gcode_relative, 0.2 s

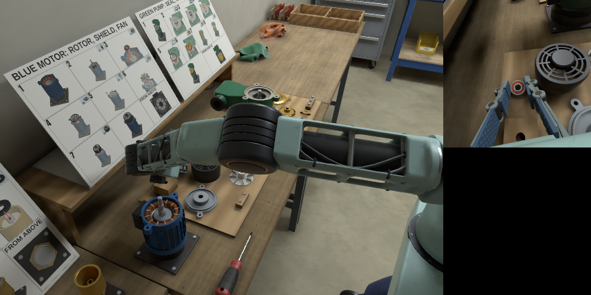R 717 -74 24, 23 -68 -69, -95 -32 0, 30. Camera 167 527 719, 43 -67 -61, -84 -54 -1

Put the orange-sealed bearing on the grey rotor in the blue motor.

G91 G1 X-0.3 Y0.6 Z1.2 A0.0 B0.0 C0.0 S0.0
